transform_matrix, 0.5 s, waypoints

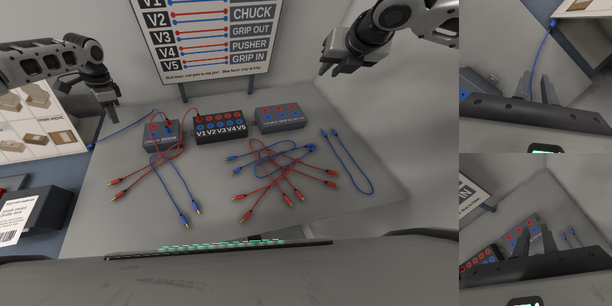R 509 -302 228, 55 -15 -82, -26 -97 0, 24. L 532 385 70, -17 20 -96, 78 63 0, 23. Base. Head -3 57. Camera 110 -4 460, 54 -3 -84, -6 -100 0
right matrix: 0.792 -0.262 0.552 0.509 -0.214 -0.965 -0.151 -0.302 0.572 0.001 -0.820 0.228; gripper: 0.024
left matrix: -0.606 0.778 -0.167 0.532 0.750 0.629 0.204 0.385 0.264 -0.001 -0.965 0.070; gripper: 0.023
base: 0.000 0.000 0.000
head: -0.059 1.001

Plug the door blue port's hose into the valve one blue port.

right matrix: 0.792 -0.261 0.552 0.509 -0.214 -0.965 -0.150 -0.302 0.572 0.001 -0.820 0.227
left matrix: -0.607 0.777 -0.166 0.527 0.750 0.629 0.204 0.383 0.263 -0.001 -0.965 0.018
head: -0.057 0.998
